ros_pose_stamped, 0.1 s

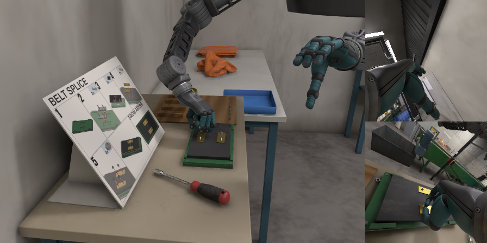R 482 -83 26, 5 6 -100, -38 93 4, 0, tips 18 35 107, 20 55 109, 7 45 63, -10 43 56. L 539 325 299, 79 22 -57, -55 -15 -82, 96, tips 15 12 123, 21 -106 124, 4 -106 125, -13 -107 122. Base. Camera 1045 697 479, -49 -78 -39, -84 54 -2
right_pose: {position: {x: 0.4820, y: -0.0829, z: 0.0259}, orientation: {x: -0.192, y: 0.981, z: 0.027, w: 0.031}}
right_gripper: {position: 0.0002}
right_thumb: {thumb_x: 0.0178, thumb_y: 0.0349, thumb_z: 0.1065}
right_index: {index_x: 0.0195, index_y: 0.0550, index_z: 0.1086}
right_middle: {middle_x: 0.0066, middle_y: 0.0452, middle_z: 0.0628}
right_ring: {ring_x: -0.0100, ring_y: 0.0433, ring_z: 0.0556}
left_pose: {position: {x: 0.5390, y: 0.3248, z: 0.2995}, orientation: {x: -0.704, y: 0.538, z: -0.279, w: 0.369}}
left_gripper: {position: 0.0960}
left_thumb: {thumb_x: 0.0150, thumb_y: 0.0120, thumb_z: 0.1231}
left_index: {index_x: 0.0211, index_y: -0.1057, index_z: 0.1242}
left_middle: {middle_x: 0.0040, middle_y: -0.1062, middle_z: 0.1253}
left_ring: {ring_x: -0.0125, ring_y: -0.1069, ring_z: 0.1216}
base: {forward: 0.0000, left: 0.0000, turn_left: 0.000}

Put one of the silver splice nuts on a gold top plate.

right_pose: {position: {x: 0.4817, y: -0.0852, z: 0.0239}, orientation: {x: 0.026, y: 0.999, z: 0.034, w: 0.025}}
right_gripper: {position: 0.0000}
right_thumb: {thumb_x: 0.0187, thumb_y: 0.0432, thumb_z: 0.1026}
right_index: {index_x: 0.0202, index_y: 0.0465, index_z: 0.1040}
right_middle: {middle_x: 0.0066, middle_y: 0.0453, middle_z: 0.0628}
right_ring: {ring_x: -0.0100, ring_y: 0.0434, ring_z: 0.0556}
left_pose: {position: {x: 0.5386, y: 0.3245, z: 0.2993}, orientation: {x: -0.705, y: 0.538, z: -0.279, w: 0.369}}
left_thumb: {thumb_x: 0.0150, thumb_y: 0.0119, thumb_z: 0.1231}
left_index: {index_x: 0.0211, index_y: -0.1056, index_z: 0.1242}
base: {forward: -0.0001, left: -0.0002, turn_left: 0.000}
